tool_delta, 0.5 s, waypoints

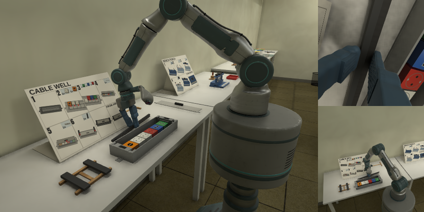R -115 436 940, 24 96 -12, 87 -27 -42, 18. Base. Camera 469, 0 34 94, 100 0 0

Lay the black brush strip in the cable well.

R501500498500500500491 B500500500
